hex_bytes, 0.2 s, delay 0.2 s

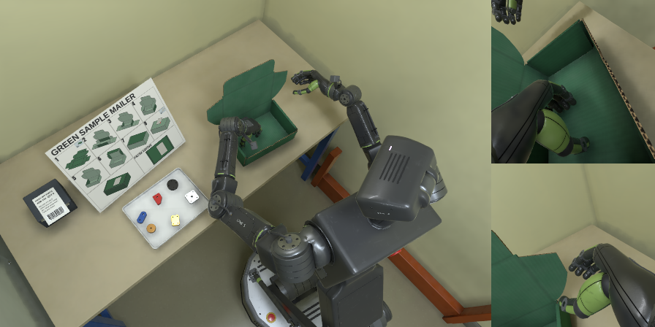R 291 1109 901, -84 54 1, -2 -4 100, 45, tips 15 17 124, 21 77 126, 4 76 126, -13 77 121, -28 79 110. L 124 1263 736, 0 100 1, -72 1 -70, 59, tips 16 -10 124, 21 -83 126, 4 -83 125, -12 -84 121, -28 -86 109. Base. Camera 1280, 8 89 44, 100 -8 0

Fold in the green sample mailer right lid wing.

81181D9537DA82E81887A80080080080080080080080080080080080080080080080080080080080080069E800800800800800800800800800800800800800800800800800800
